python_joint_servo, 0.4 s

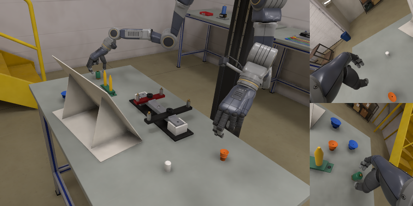R joints 62 23 -23 65 27 -54 -32, 461 -517 52, -1 0 -100, 96 -28 -1, 47, tips 15 16 124, 24 78 125, 6 78 125, -10 40 66, -22 40 59. L joints 70 12 -37 109 18 -82 -15, 421 397 195, 0 0 -100, -97 -24 0, 44, tips 15 -17 124, 23 -76 126, 6 -76 125, -10 -40 66, -21 -39 59. Torso joints 770. Base. Camera 962 792 635, -50 -71 -50, -83 55 5
right.servo_j([1.088, 0.401, -0.402, 1.143, 0.472, -0.944, -0.553])
right.gripper.move(0.047)
right.move_thumb(0.015, 0.016, 0.124)
right.move_index(0.024, 0.078, 0.125)
right.move_middle(0.006, 0.078, 0.125)
right.move_ring(-0.010, 0.040, 0.066)
right.move_little(-0.022, 0.040, 0.059)
left.servo_j([1.229, 0.209, -0.639, 1.899, 0.317, -1.439, -0.256])
left.gripper.move(0.044)
left.move_thumb(0.015, -0.017, 0.124)
left.move_index(0.023, -0.076, 0.126)
left.move_middle(0.006, -0.076, 0.125)
left.move_ring(-0.010, -0.040, 0.066)
left.move_little(-0.021, -0.039, 0.059)
torso.move(0.770)
base.move(0.000, 0.000, 0.000)

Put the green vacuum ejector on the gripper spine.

right.servo_j([1.082, 0.399, -0.399, 1.087, 0.488, -0.890, -0.580])
right.move_little(-0.021, 0.040, 0.059)
left.gripper.move(0.045)
left.move_thumb(0.015, -0.018, 0.124)
left.move_index(0.024, -0.077, 0.126)
left.move_middle(0.006, -0.077, 0.125)
left.move_little(-0.021, -0.039, 0.058)
